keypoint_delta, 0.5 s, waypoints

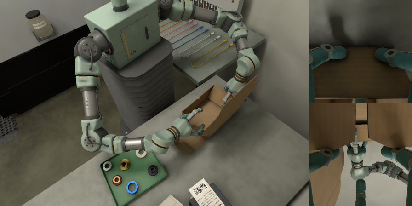R 115 763 458, 72 29 62, -44 -50 75, 73, tips 0 -45 146, 39 22 147, -38 22 146. L 300 841 589, -22 96 -20, 93 14 -34, 55, tips 0 34 139, 30 -16 140, -34 -20 145. Base. Camera 869, -9 80 59, 99 12 0

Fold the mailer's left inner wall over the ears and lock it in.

R501509499503506494495493508t500491501i508498500m500500500 L500502499481497506519503492t500495498i491503496m509506498 B501500500
